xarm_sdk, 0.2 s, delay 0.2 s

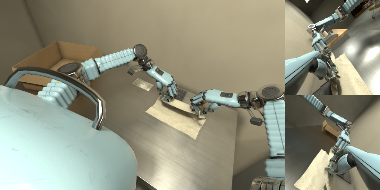R 628 -144 1016, 1 3 -100, 9 100 3, 1, tips 17 82 125, 24 98 127, 6 101 127, -11 96 123, -28 100 106. L 633 35 1003, 4 -3 -100, -5 100 -3, 0, tips 16 -83 125, 25 -98 127, 6 -98 127, -11 -93 123, -27 -96 107. Camera 134 -91 1462, 66 33 -68, 51 -85 9
right.set_servo_cartesian([628.4, -143.7, 1016.2, 178.3, 0.2, 175.0])
right.set_gripper_position(8)
right.move_thumb(16.6, 81.8, 124.8)
right.move_index(23.9, 98.2, 126.6)
right.move_middle(6.1, 100.6, 126.6)
right.move_ring(-11.4, 96.4, 122.5)
right.move_little(-27.9, 99.7, 106.3)
left.set_servo_cartesian([633.1, 34.9, 1002.9, -178.0, 2.2, -177.1])
left.set_gripper_position(0)
left.move_thumb(15.8, -83.2, 125.0)
left.move_index(24.6, -98.2, 127.5)
left.move_middle(6.3, -98.2, 127.2)
left.move_ring(-11.3, -93.0, 122.5)
left.move_little(-27.4, -96.1, 106.7)

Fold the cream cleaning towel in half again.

right.set_servo_cartesian([596.7, -136.7, 985.1, 178.0, 0.1, 177.5])
right.set_gripper_position(0)
right.move_thumb(16.3, 82.9, 123.6)
right.move_index(24.2, 97.0, 126.4)
right.move_middle(6.1, 99.9, 126.7)
right.move_ring(-11.5, 97.0, 122.6)
right.move_little(-27.9, 100.2, 106.2)
left.set_servo_cartesian([603.5, 42.3, 975.1, -178.1, 1.9, -178.4])
left.move_thumb(16.3, -88.0, 123.2)
left.move_index(23.9, -93.9, 126.4)
left.move_middle(6.2, -96.9, 126.6)
left.move_ring(-11.4, -93.9, 122.6)
left.move_little(-27.3, -96.4, 106.6)
